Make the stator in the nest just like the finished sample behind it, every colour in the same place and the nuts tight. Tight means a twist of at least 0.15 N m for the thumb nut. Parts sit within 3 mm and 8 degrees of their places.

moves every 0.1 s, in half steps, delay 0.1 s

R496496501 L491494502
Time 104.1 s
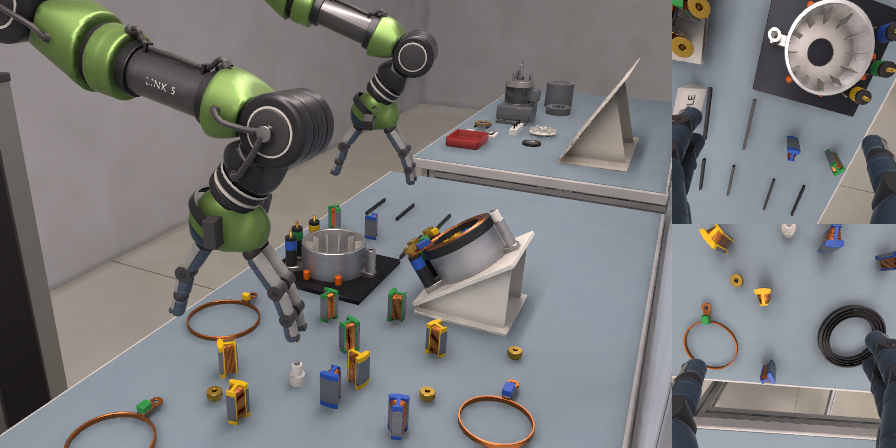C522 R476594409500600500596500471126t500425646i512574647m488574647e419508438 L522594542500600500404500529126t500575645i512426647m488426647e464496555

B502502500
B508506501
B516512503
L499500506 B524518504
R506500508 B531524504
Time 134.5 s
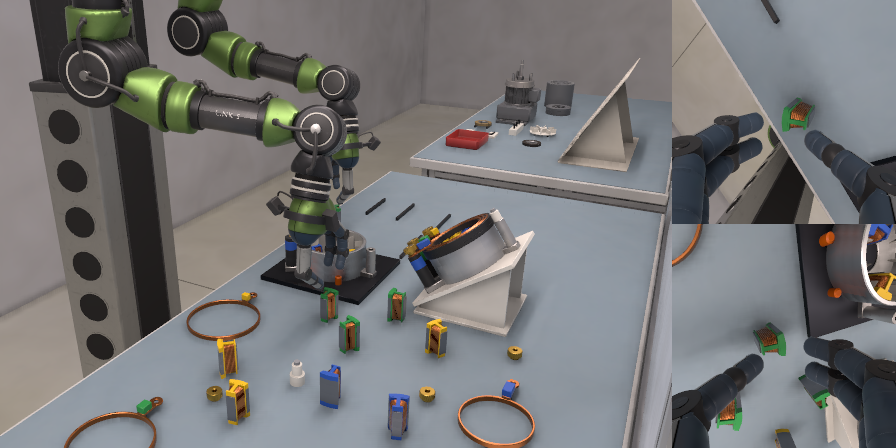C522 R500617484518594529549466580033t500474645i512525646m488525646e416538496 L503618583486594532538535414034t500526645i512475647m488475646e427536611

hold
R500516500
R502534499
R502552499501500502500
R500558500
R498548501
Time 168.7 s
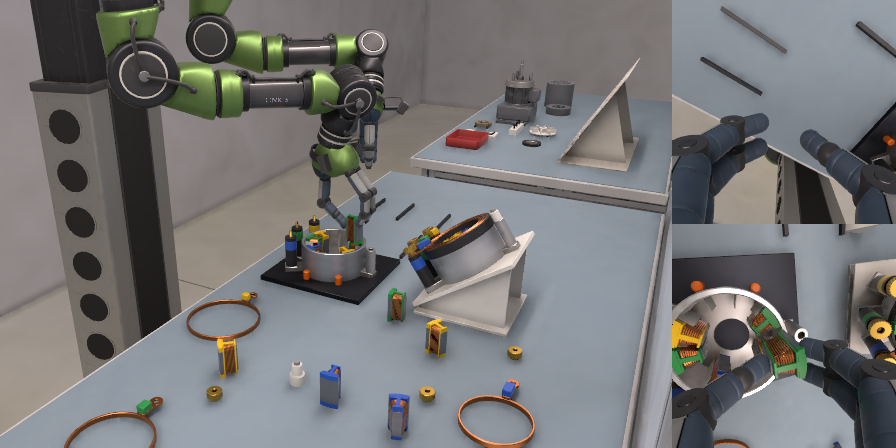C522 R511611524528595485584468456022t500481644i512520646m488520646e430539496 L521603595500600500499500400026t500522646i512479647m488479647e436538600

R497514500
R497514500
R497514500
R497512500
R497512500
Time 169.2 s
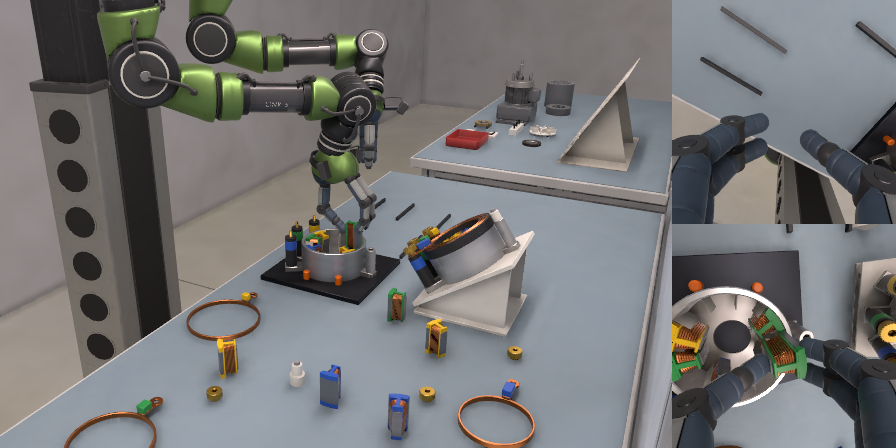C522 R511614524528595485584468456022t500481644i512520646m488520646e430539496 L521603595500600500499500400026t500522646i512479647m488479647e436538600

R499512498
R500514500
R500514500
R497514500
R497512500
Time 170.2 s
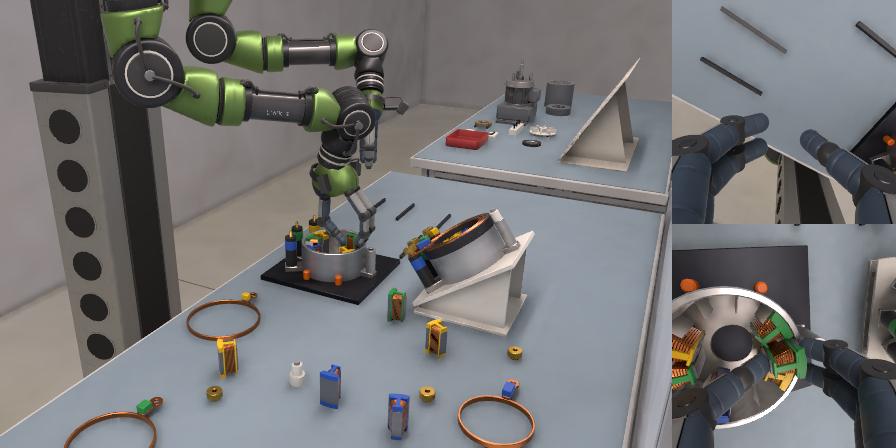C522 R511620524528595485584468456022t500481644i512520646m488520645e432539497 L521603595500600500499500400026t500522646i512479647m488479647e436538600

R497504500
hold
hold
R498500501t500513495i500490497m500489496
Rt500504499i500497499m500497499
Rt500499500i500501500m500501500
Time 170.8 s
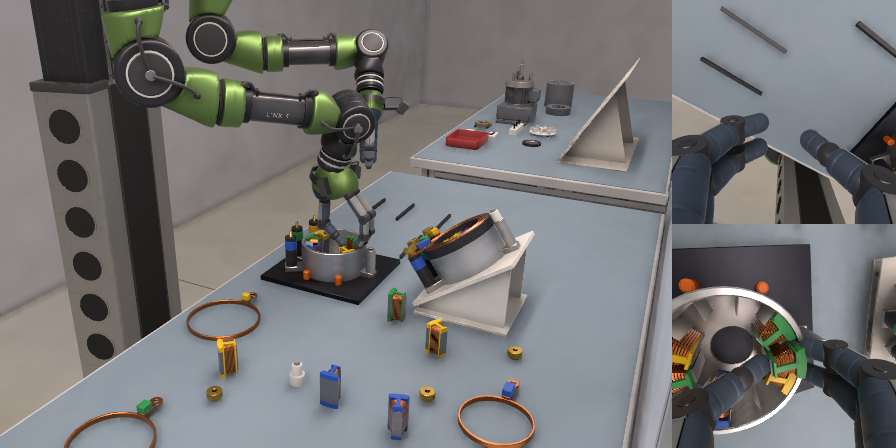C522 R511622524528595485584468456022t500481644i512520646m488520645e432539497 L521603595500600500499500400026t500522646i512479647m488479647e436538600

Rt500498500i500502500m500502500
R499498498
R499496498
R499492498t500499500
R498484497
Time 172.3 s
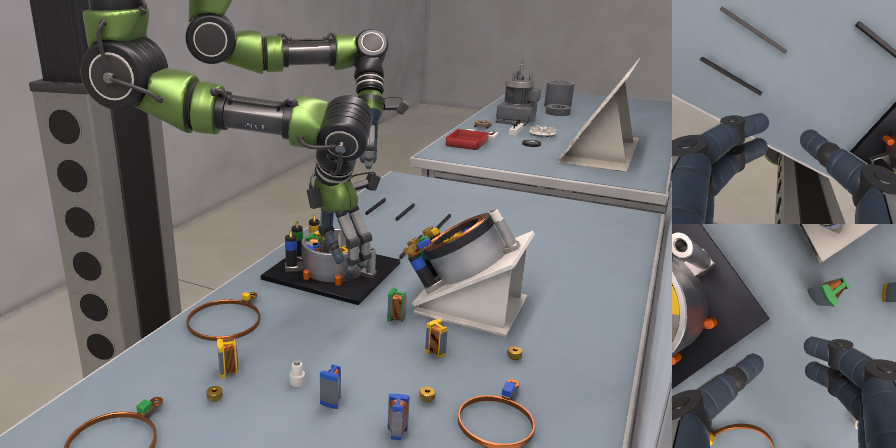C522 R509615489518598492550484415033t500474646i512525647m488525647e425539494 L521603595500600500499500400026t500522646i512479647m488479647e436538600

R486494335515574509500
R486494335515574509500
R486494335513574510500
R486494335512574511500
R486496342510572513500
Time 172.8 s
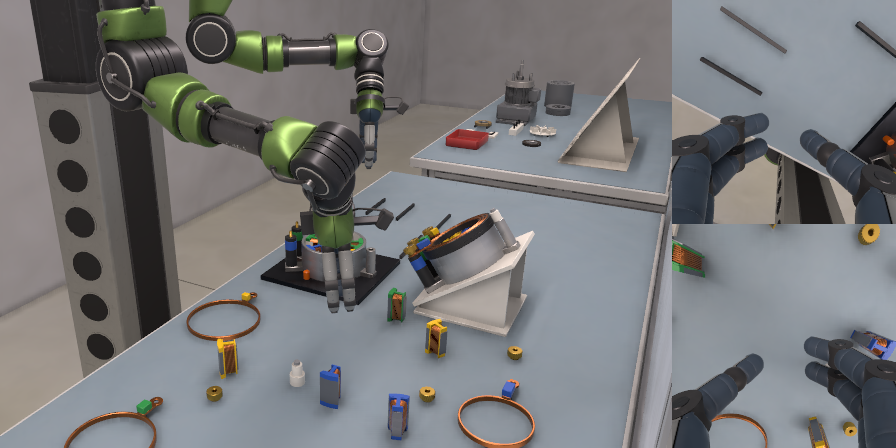C522 R506614456508600497501497400033t500474646i512525647m488525647e432539490 L521603595500600500499500400026t500522646i512479647m488479647e436538600

R489500361507564512500
R490506388506552511500
R491508425502534506500
R495508458501518504500
R496504483498508501500
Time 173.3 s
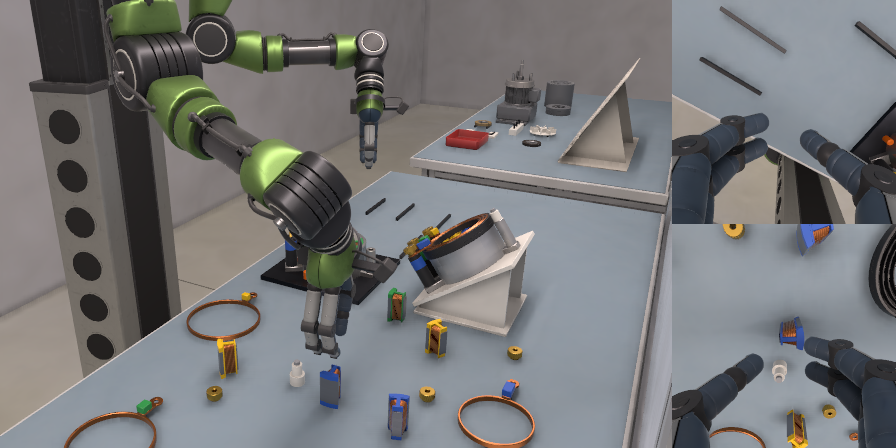C522 R504615431501600501463501407033t500474646i512525647m488525647e441536477 L521603595500600500499500400026t500522646i512479647m488479647e436538600

hold
hold
hold
R500516503498502501500
R500532503498504501500
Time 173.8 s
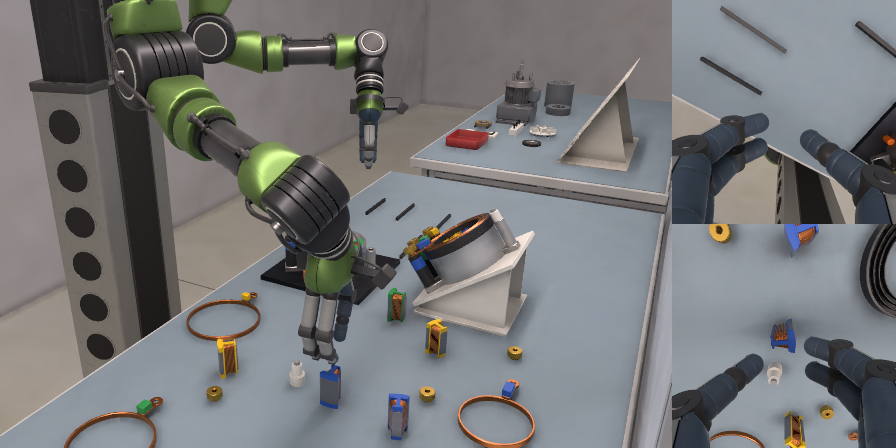C522 R504616430500600500461500408033t500474646i512525647m488525647e442535475 L521603595500600500499500400026t500522646i512479647m488479647e436538600

R498548504
R497552502
R497546502
R498532501
hold
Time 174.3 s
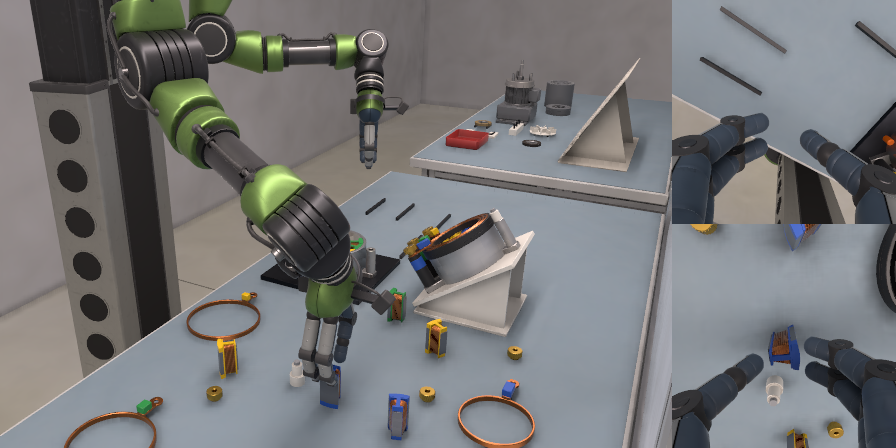C522 R504626430499600500460500408033t500474646i512525647m488525647e444535473 L521603595500600500499500400026t500522646i512479647m488479647e436538600

R498506501
hold
Rt500504500i500496500m500496500
Rt500505500i500495500m500495500
Rt500505500i500495500m500495500
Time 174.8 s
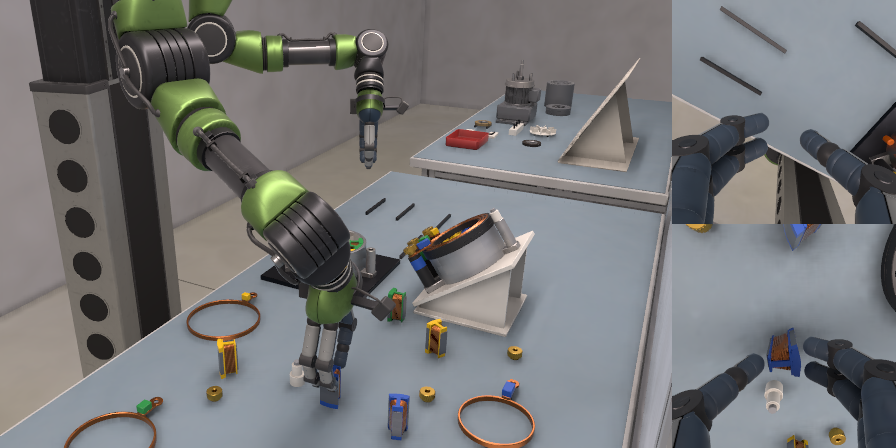C522 R504627430499600500460500408030t500476646i512523647m488523647e445534472 L521603595500600500499500400026t500522646i512479647m488479647e436538600

Rt500505500i500495500m500495500
Rt500500499i500495500m500495500
Rt500501500i500499500m500499500
Rt500510497i500494498m500494498
Rt500518493i500489495m500489495
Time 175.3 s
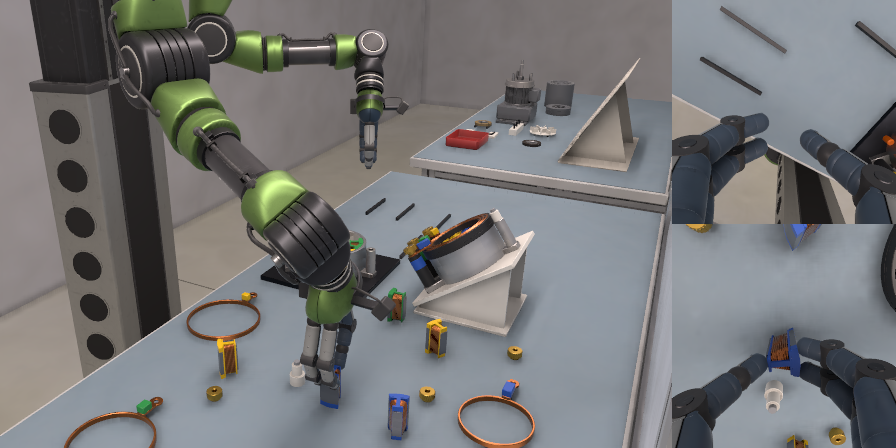C522 R504627430499600500460500408024t500478646i512519647m488519647e445534472 L521603595500600500499500400026t500522646i512479647m488479647e436538600

Rt500523490i500484494m500484494
Rt500521491i500484494m500484494
Ri500483494m500483494
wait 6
R500492503
R500486503
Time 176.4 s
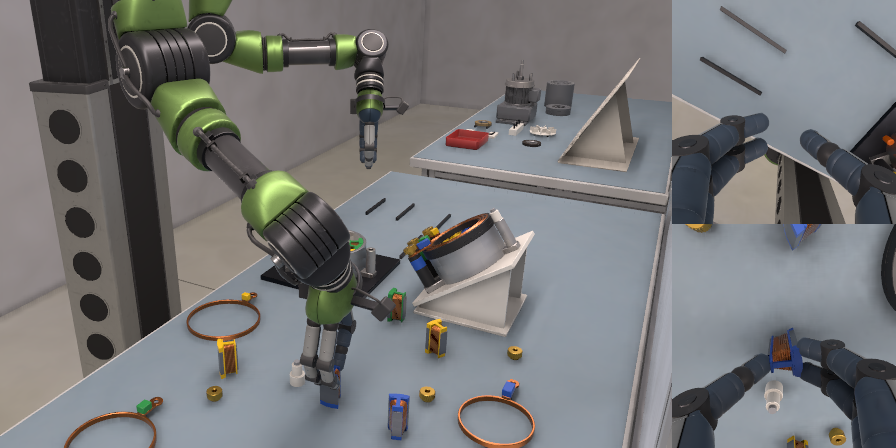C522 R504627430499600500460500408020t500481645i512519646m488519646e445534472 L521603595500600500499500400026t500522646i512479647m488479647e436538600

R498474504
R498462507
R496452524500502500500
R496450547
R493456585500502500500
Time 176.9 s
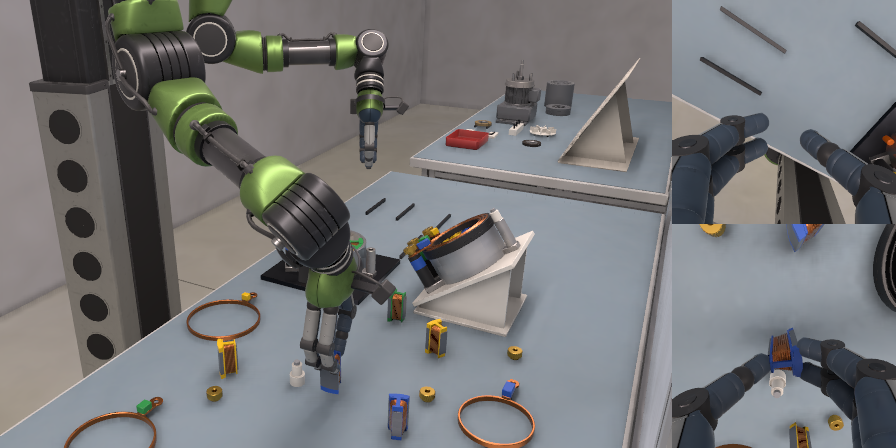C522 R504621432499600500459500409020t500481645i512519646m488519646e442535475 L521603595500600500499500400026t500522646i512479647m488479647e436538600

R493462616500502500500
R490468641500504500500
R487470654
R486472659502504499500
R486472659
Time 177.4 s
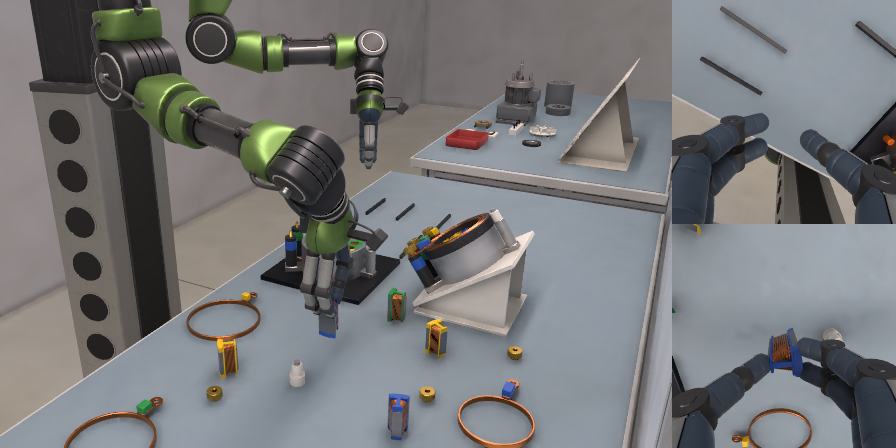C522 R502614457499600499458499409020t500481645i512519646m488519646e430539491 L521603595500600500499500400026t500522646i512479647m488479647e436538600

R486474659502504499500
R488474661
R488474661503504498500
R488474661
R488476658503504498500
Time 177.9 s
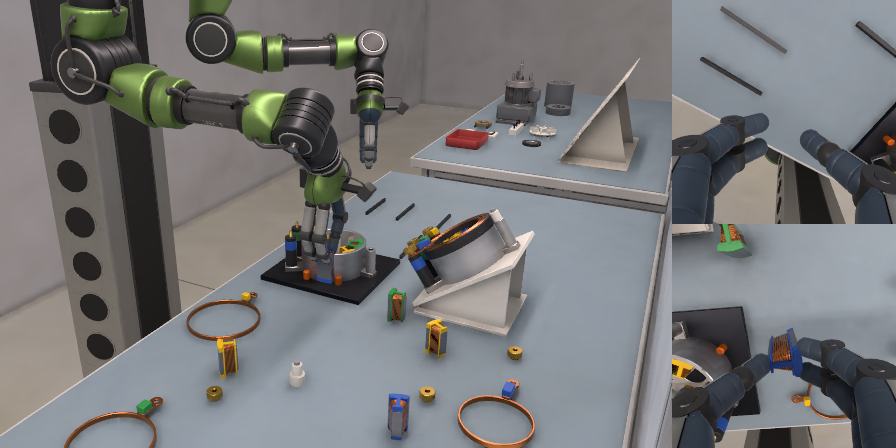C522 R500609490499600499455499411020t500481645i512519646m488519647e412538498 L521603595500600500499500400026t500522646i512479647m488479647e436538600

R487480651
R490490628
R493500600502502499500
R496508565
R497512535
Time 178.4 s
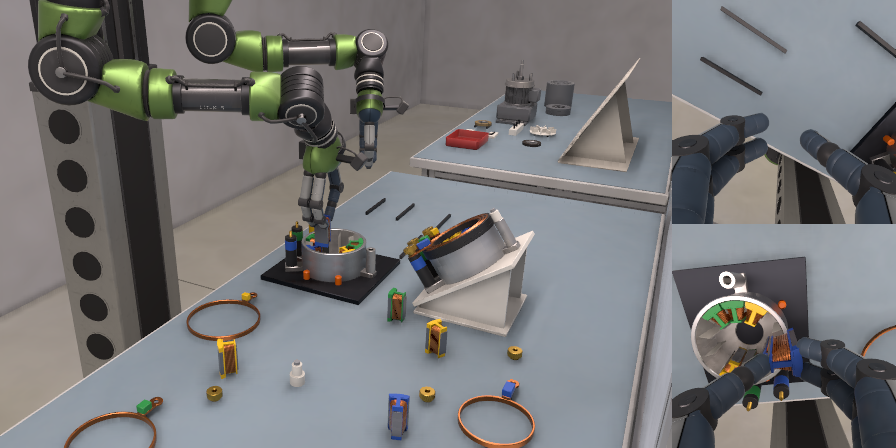C522 R498606517500600499454499411020t500481645i512519646m488519647e405537492 L521603595500600500499500400026t500522646i512479647m488479647e436538600

hold
hold
R498500501502500499500t500519492i500483493m500483493
hold
hold
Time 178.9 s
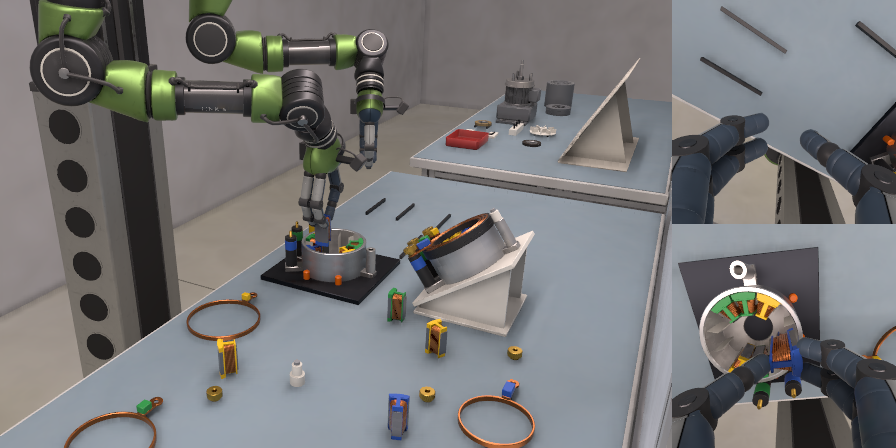C522 R498608520500600500454500411020t500481645i512519646m488519646e406537491 L521603595500600500499500400026t500522646i512479647m488479647e436538600

hold
hold
R499500498
R498500497
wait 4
R497502502497500502500
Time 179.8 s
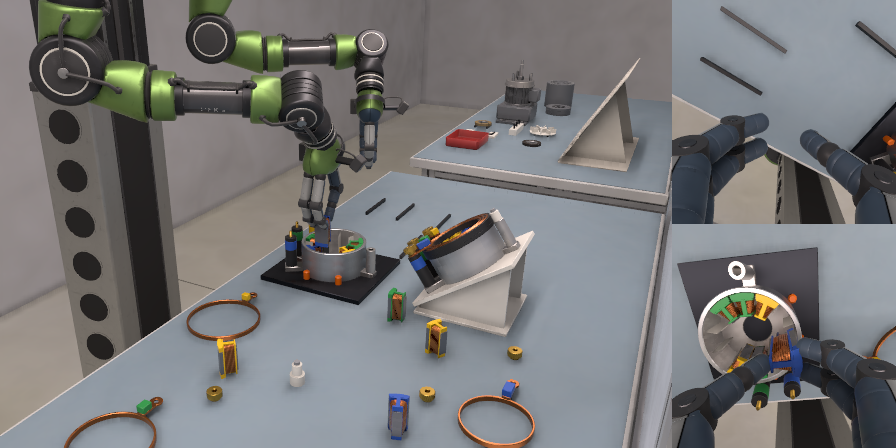C522 R498608520500600500454500411020t500481645i512519646m488518646e406537491 L521603595500600500499500400026t500522646i512479647m488479647e436538600

R497506502492500503500
R497508502
R497510500
R497512500498500501500
R497514500
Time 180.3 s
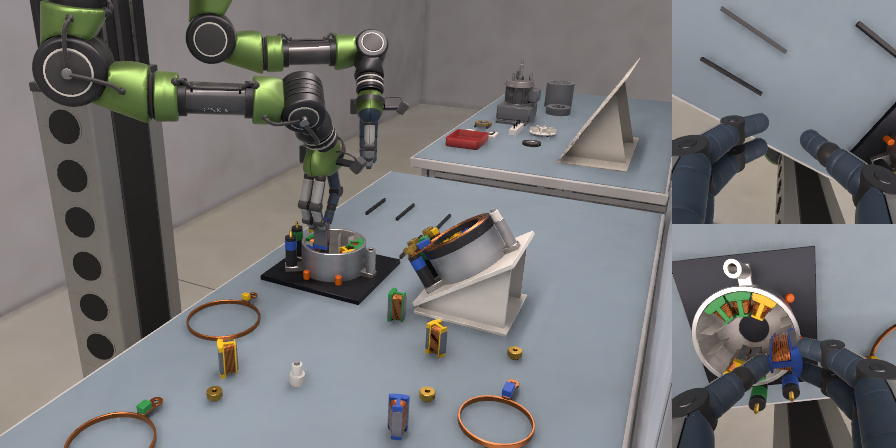C522 R498609520499600497454497412020t500481645i512519646m488518646e407537491 L521603595500600500499500400026t500522646i512479647m488479647e436538600

R498514501
R498514501
R498512501
R497512500
R497514500
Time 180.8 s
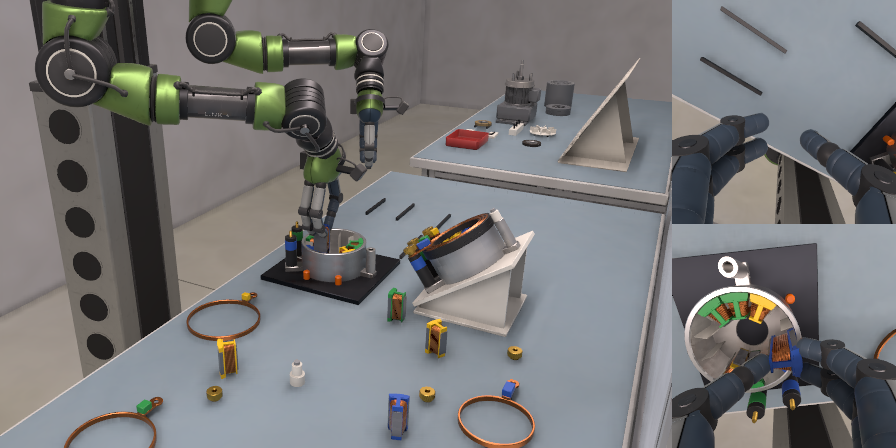C522 R498613520498600497454496412020t500481645i512519646m488518646e408537491 L521603595500600500499500400026t500522646i512479647m488479647e436538600

R497514500
R499514498
R499512498
R497514500
R498514501
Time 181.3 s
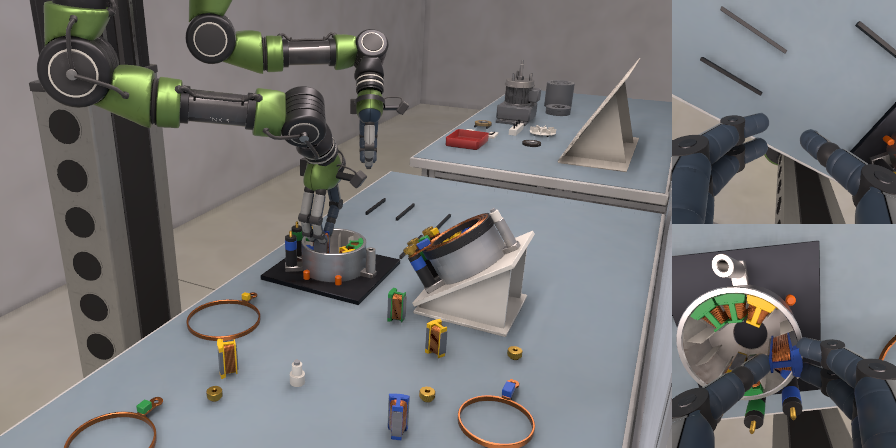C522 R498616520498600497454496411020t500481645i512519646m488518646e408537491 L521603595500600500499500400026t500522646i512479647m488479647e436538600

R498514501
R498512501
R497512500
R497510500t500518493i500483493m500482493
hold
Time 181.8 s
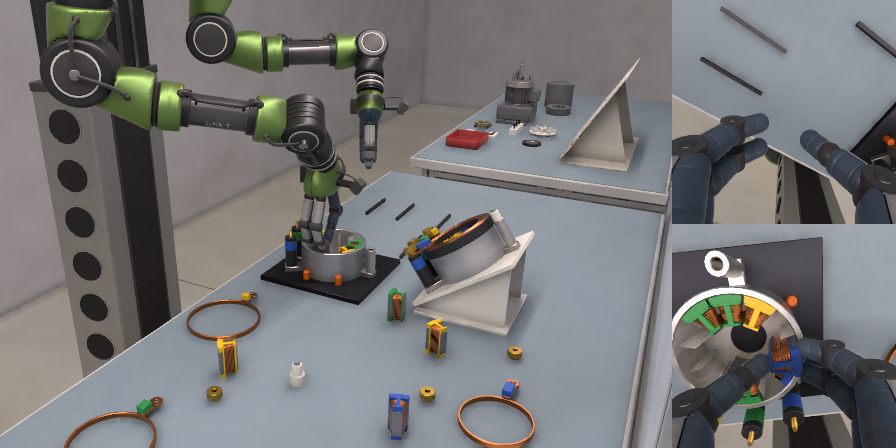C522 R498619520498600497454496412020t500481645i512519646m488518646e409538491 L521603595500600500499500400026t500522646i512479647m488479647e436538600

hold
R500500500
hold
hold
R497500500t500516494i500485494m500485494
Rt500507498i500494498m500494498
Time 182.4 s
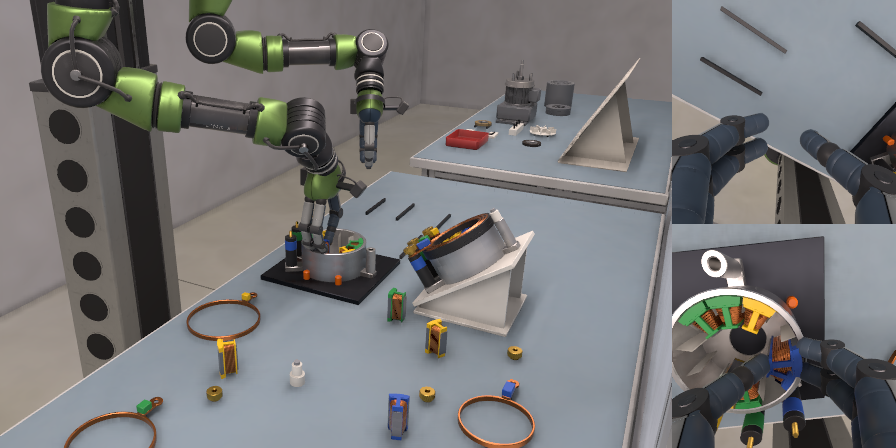C522 R498620520498600497454496412020t500481645i512518646m488518646e410538491 L521603595500600500499500400026t500522646i512479647m488479647e436538600

Rt500499500i500501500m500501500
Rt500498500i500502500m500502500
Rt500498500i500503500m500503500
Rt500498500
Ri500502500m500503500
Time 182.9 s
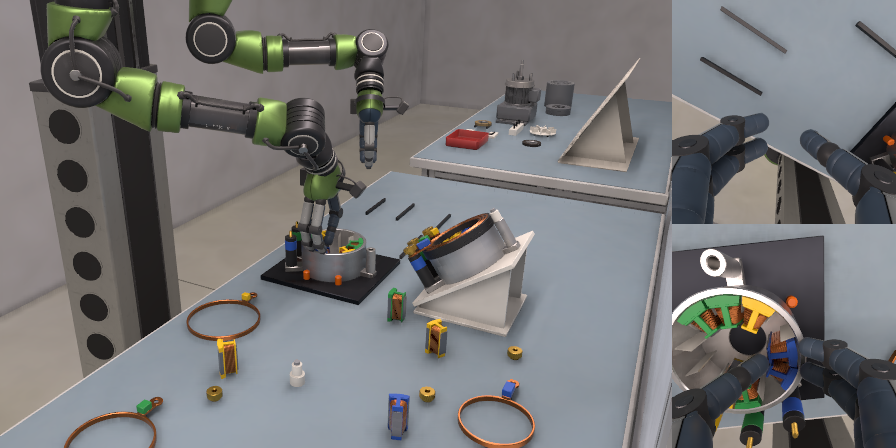C522 R498620520498600497454496412026t500478645i512521646m488521646e410538491 L521603595500600500499500400026t500522646i512479647m488479647e436538600

Rt500498500i500502500
hold
R498496501
R498494501
R500488500
R499480496t500498500i500502500m500502500
R498476484498506501500
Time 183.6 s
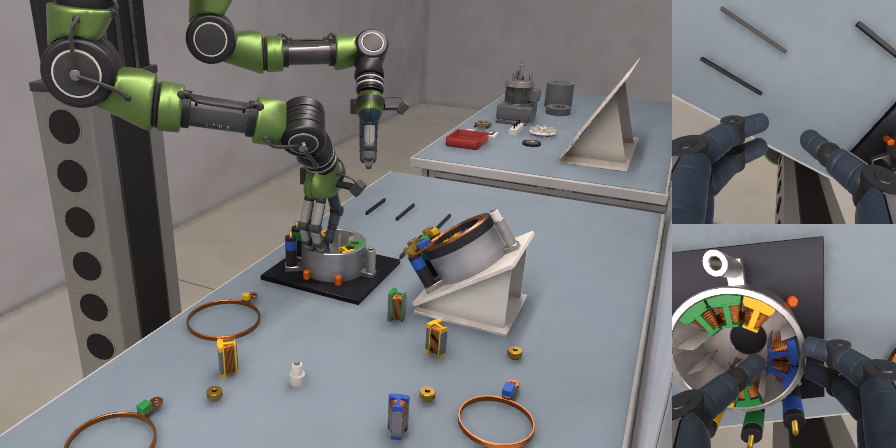C522 R498619520498600497454496412030t500476645i512523646m488523646e409538491 L521603595500600500499500400026t500522646i512479647m488479647e436538600

R495476465498512504500
R489482432498522507500
R485488397496534511500
R474494368494542515500
R467498350492546516500
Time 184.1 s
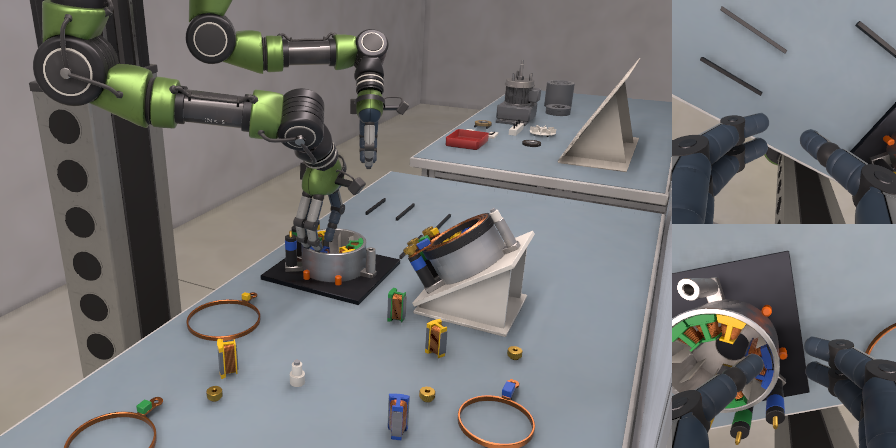C522 R497615510494600496445494417034t500474645i512525646m488525647e407537493 L521603595500600500499500400026t500522646i512479647m488479647e436538600

R454500340490548516500
R443500336488550517500
R433500336485550517500
R426500339485550517500
R416500347482548517500
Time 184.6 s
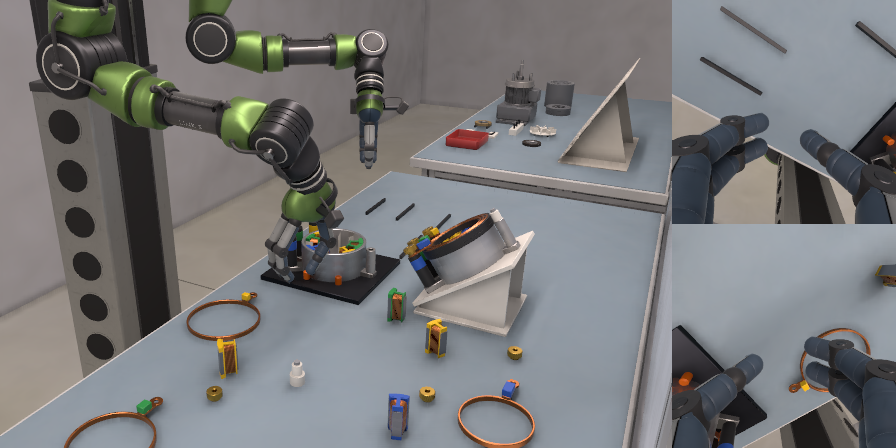C522 R488615478482598495421482441034t500474645i512525646m488525647e406537502 L521603595500600500499500400026t500522646i512479647m488479647e436538600

R411502356482546517500
R412506381484542515500
R421510407484536512500
R440512441487524510500
R461512467491514507500
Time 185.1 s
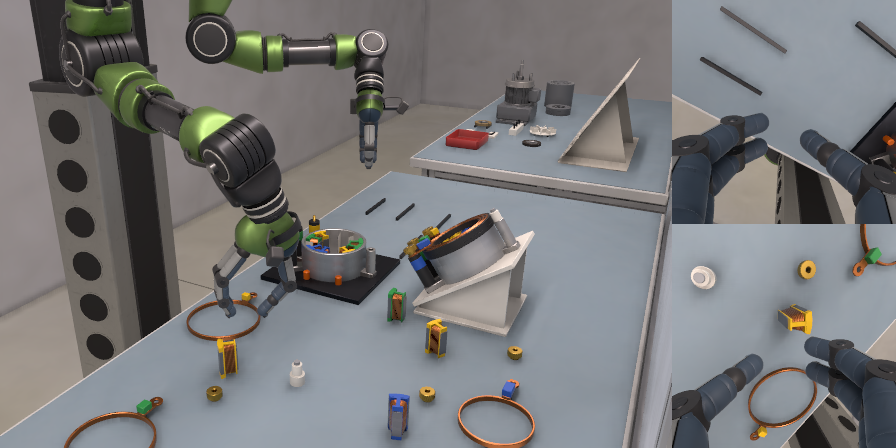C522 R471616451470595493409470470034t500474645i512525646m488525647e411537508 L521603595500600500499500400026t500522646i512479647m488479647e436538600

R479510486
hold
hold
hold
hold
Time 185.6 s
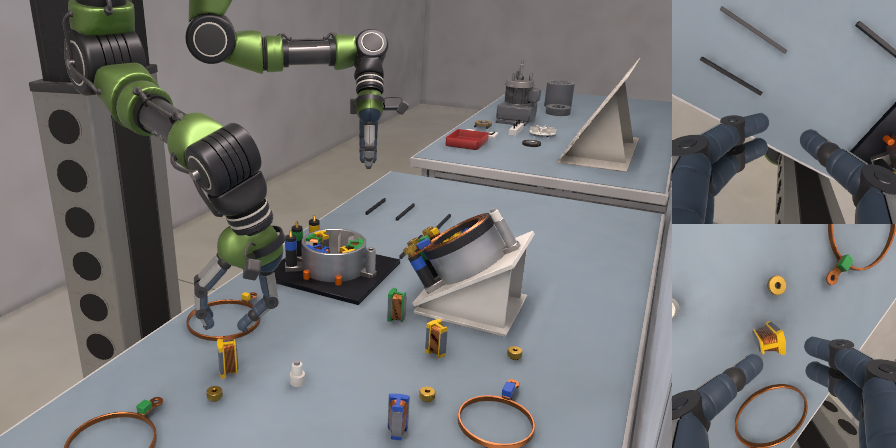C522 R466618447467594492409466477034t500474645i512525646m488525647e412537508 L521603595500600500499500400026t500522646i512479647m488479647e436538600

R499516498
R499534498499502498500
R499550498
R499554498
R500546500
R498532501
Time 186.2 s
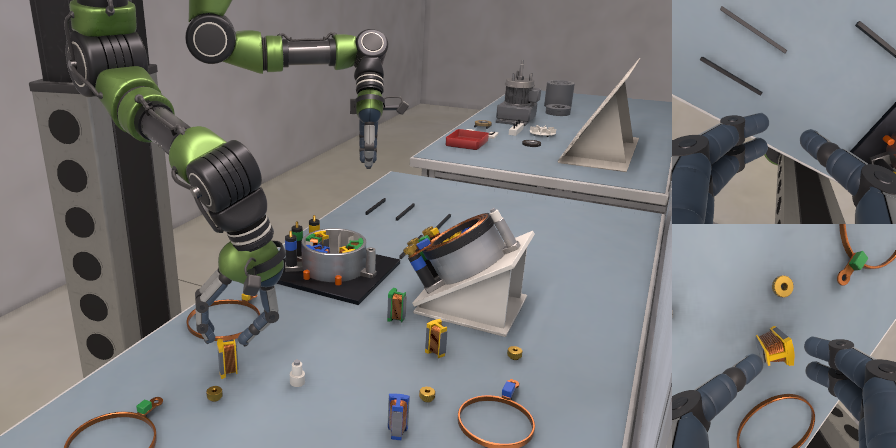C522 R466625446467594492409466478034t500474645i512525646m488525647e413537507 L521603595500600500499500400026t500522646i512479647m488479647e436538600

R498518501
hold
hold
Rt500503500i500496500m500496500
Rt500504500i500495500m500495500
Rt500504500
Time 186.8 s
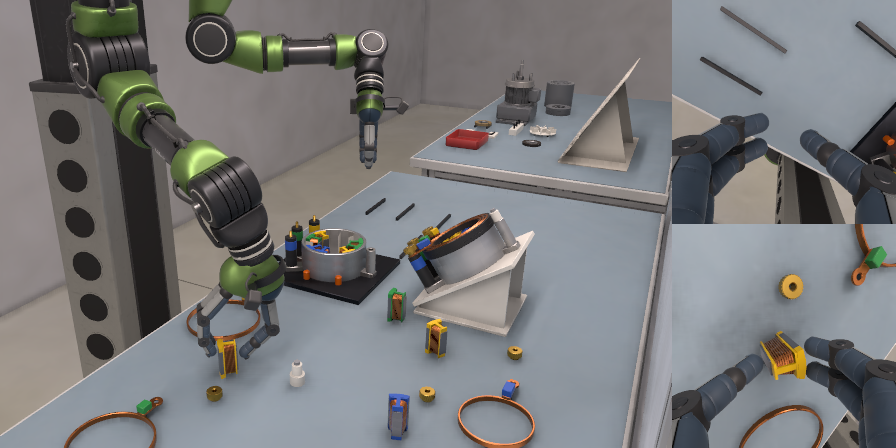C522 R466629446467594491409466478033t500474645i512525646m488525647e414538506 L521603595500600500499500400026t500522646i512479647m488479647e436538600

Rt500504500i500495500m500495500
Rt500499500i500495500m500498500
Rt500504499i500497499m500497499
Rt500512496i500492497m500491497
Rt500520492i500487495m500486495
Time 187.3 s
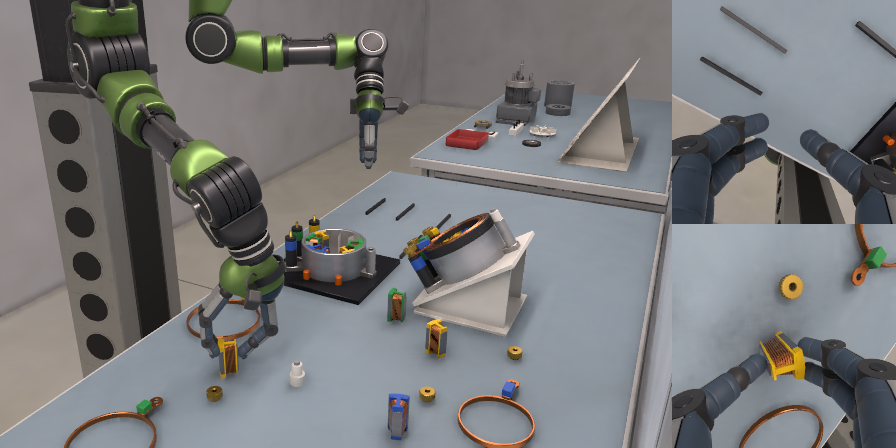C522 R466629446467594491409466478025t500478645i512520647m488520647e414538506 L521603595500600500499500400026t500522646i512479647m488479647e436538600

Rt500521491i500485494m500485494
Ri500484494m500484494
Rt500519492
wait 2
R498494501
R500488500
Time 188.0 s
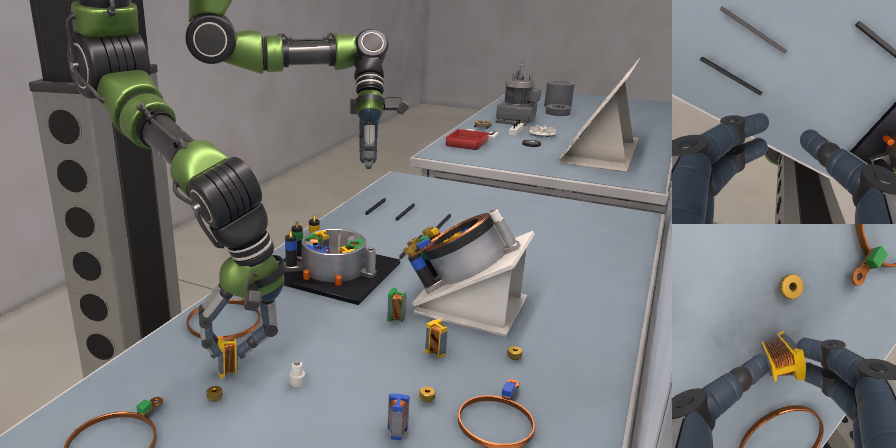C522 R466629446467594491409466478022t500480644i512519646m488519646e414538506 L521603595500600500499500400026t500522646i512479647m488479647e436538600

R500474500
R507460502502496499500
R518452516503486498500
R536450538505474496500
R557454572505456493500
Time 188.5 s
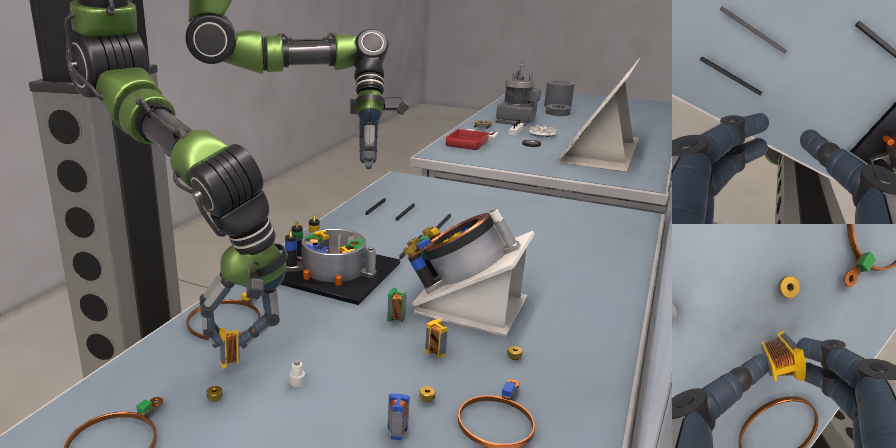C522 R468624447468594491409467476022t500480644i512519646m488519646e413537507 L521603595500600500499500400026t500522646i512479647m488479647e436538600

R574458602507440492500
R582464632507428492500
R581468650505422493500
R574470661503420495500
R565468665502418496500
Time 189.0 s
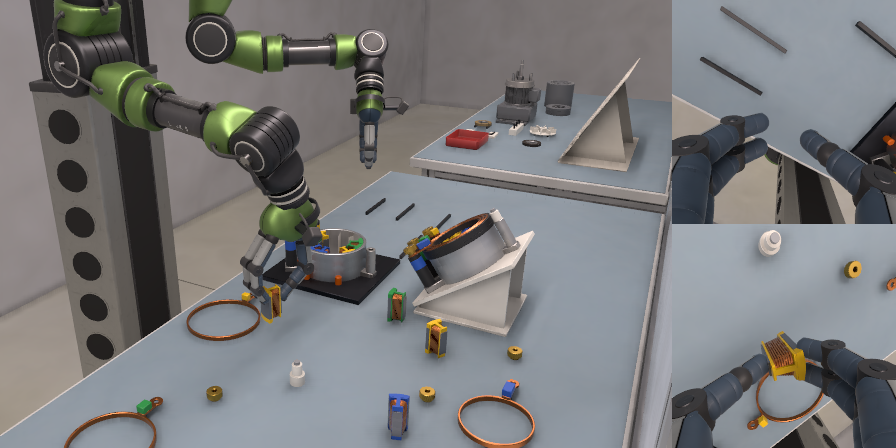C522 R482616467477596482425471440022t500480644i512519646m488519646e407537503 L521603595500600500499500400026t500522646i512479647m488479647e436538600

R557468664500418497500
R551470664499418498500
R549472658496418501500
R550474649494422502500
R544486626494434502500
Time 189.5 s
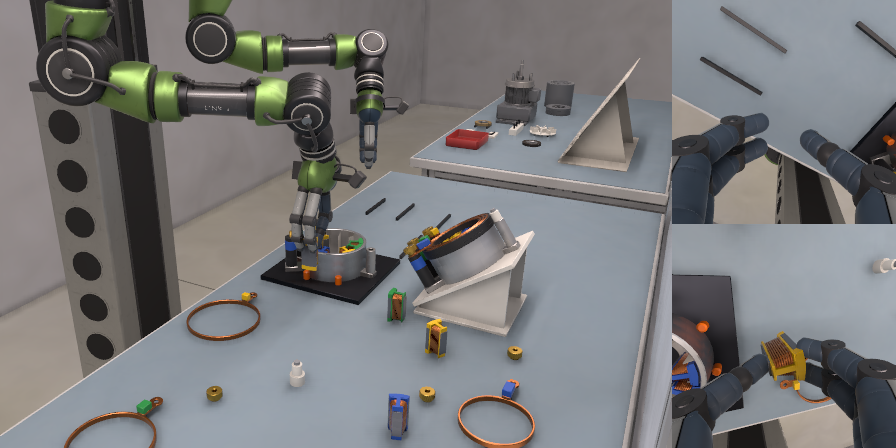C522 R495610500492595471470470409022t500480644i512519646m488519646e409538493 L521603595500600500499500400026t500522646i512479647m488479647e436538600

R539498600494448502500
R526506564497466502500
R513508536
R504506515501492502500
hold
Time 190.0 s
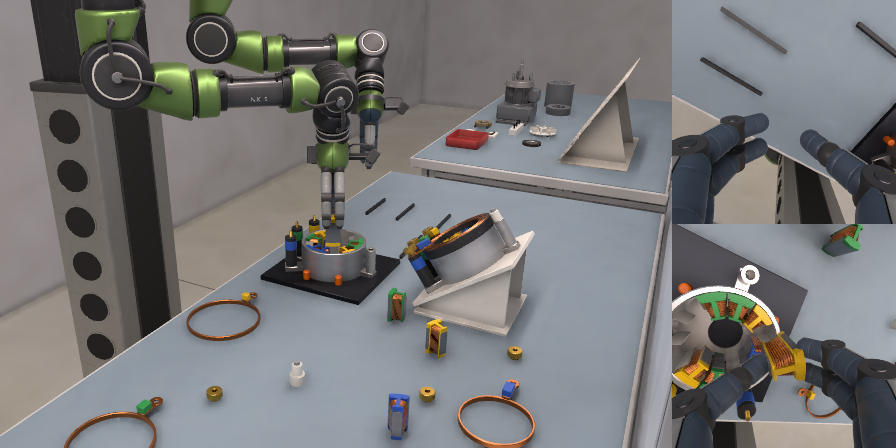C522 R503609519501594466503466406022t500480644i512519646m488519646e422539493 L521603595500600500499500400026t500522646i512479647m488479647e436538600

hold
R499500498
hold
hold
R499500498502500499500
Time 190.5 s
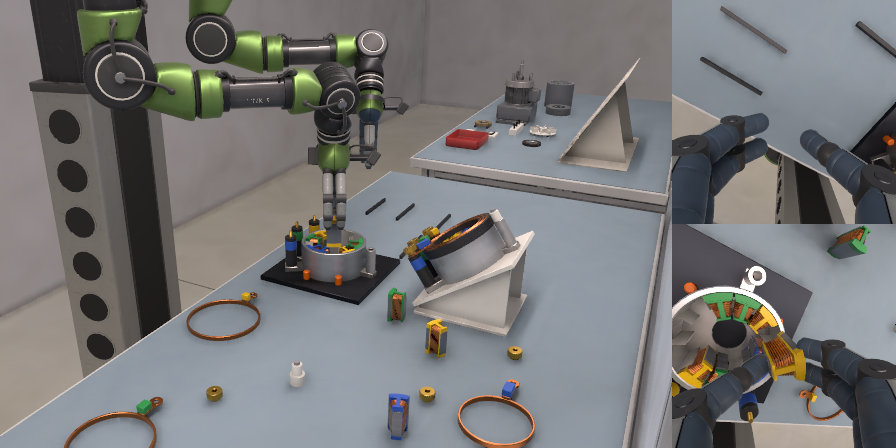C522 R503610519501594466505466406022t500480644i512519646m488519646e422539493 L521603595500600500499500400026t500522646i512479647m488479647e436538600

R499504498506502498500
R500508497509502495500
R500510497508502497500
R499512498
R498514501
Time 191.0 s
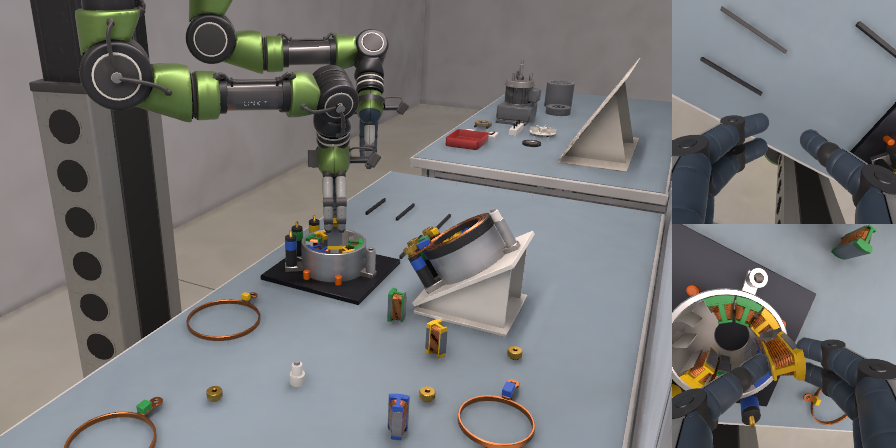C522 R503611519502595470503470405022t500480644i512519646m488519646e421539493 L521603595500600500499500400026t500522646i512479647m488479647e436538600

R498514501
R497514500
R497512500
R497512500
R497512500
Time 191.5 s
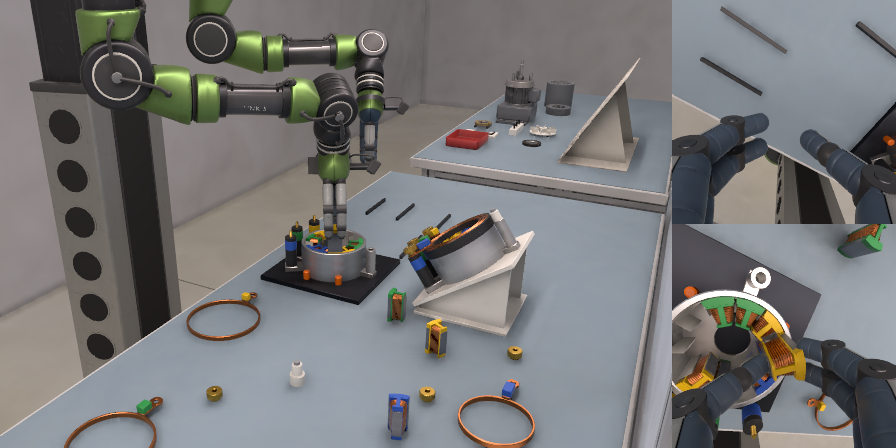C522 R503614519502595470503470405022t500480644i512519646m488519646e422539493 L521603595500600500499500400026t500522646i512479647m488479647e436538600

R497514500
R500514500
R500514500
R497514500
R497512500
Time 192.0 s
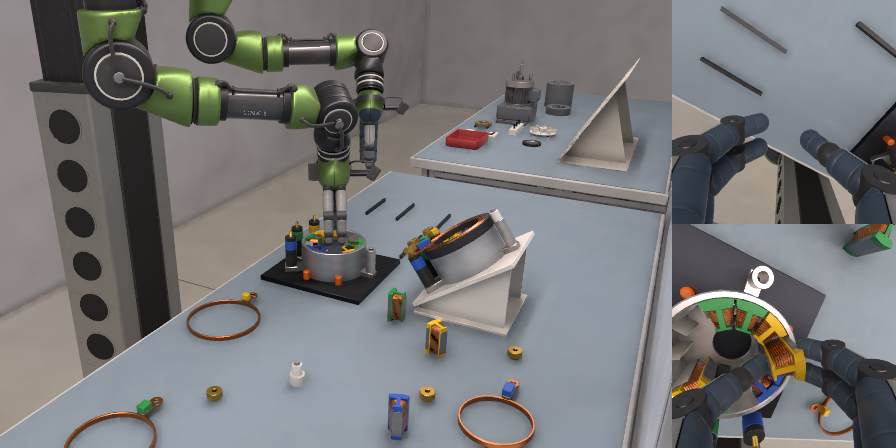C522 R503617519502595470503470405022t500480644i512519646m488519646e422539493 L521603595500600500499500400026t500522646i512479647m488479647e436538600

R497512500
R497512500
R497514500
R497512500
R497508500
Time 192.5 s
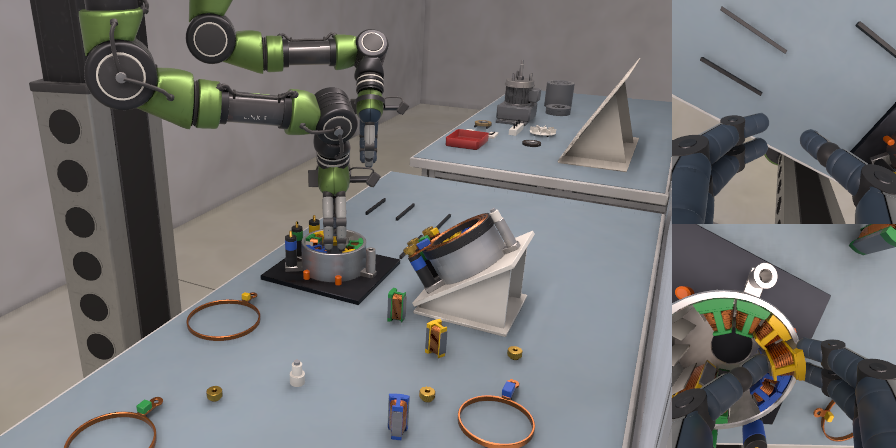C522 R503620519502595470503470405022t500480644i512519646m488519646e423539494 L521603595500600500499500400026t500522646i512479647m488479647e436538600

hold
hold
hold
R500500500t500513495i500489496m500489496
Rt500504499i500497499m500497499
Rt500499500i500501500m500501500
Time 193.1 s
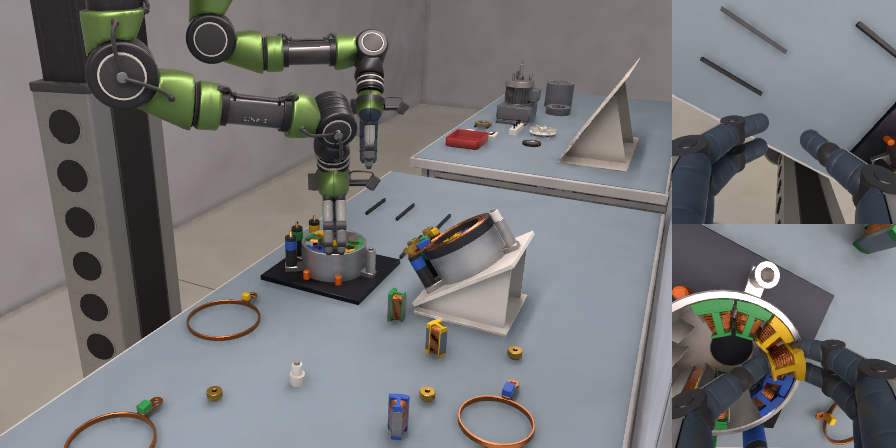C522 R503622519502595470503470405022t500479644i512519646m488519646e423539494 L521603595500600500499500400026t500522646i512479647m488479647e436538600

Rt500498500i500502500m500502500
hold
R497498500
R497498500
R497496500
R497492500
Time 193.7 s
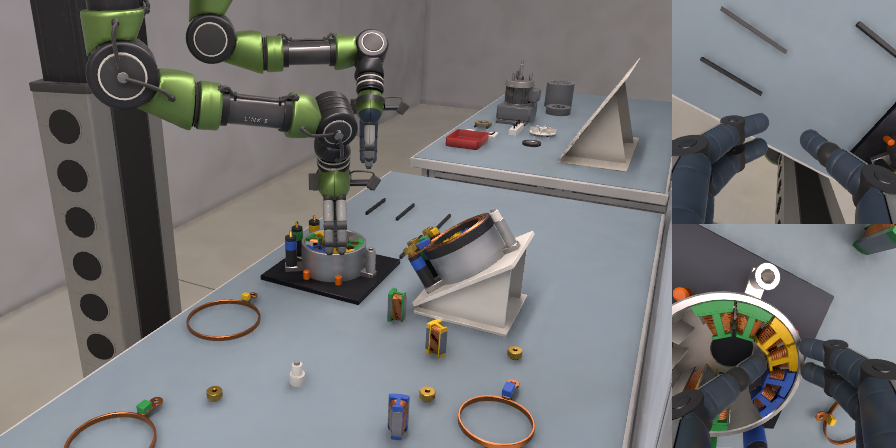C522 R504621519503595470503470405027t500477644i512521646m488521646e423539494 L521603595500600500499500400026t500522646i512479647m488479647e436538600

R496486498
R495480494502500499500t500498501m500501501
R494478477504502499500t500502500i500498500m500498500
R491480453506506498500t500498501i500501501m500501501
R485488417509510498500t500500501m500501500
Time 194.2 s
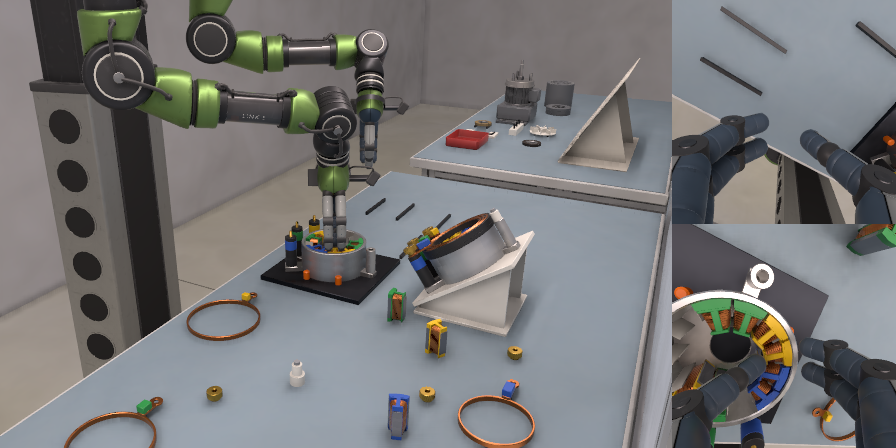C522 R503619518503596471503471404027t500476645i512521646m488521646e422539493 L521603595500600500499500400026t500522646i512479647m488479647e436538600

R480496385512514498500
R476502361516516498500t500501500i500501500
R473506348516518498500
R472506343516518498500
R472508340516520498500
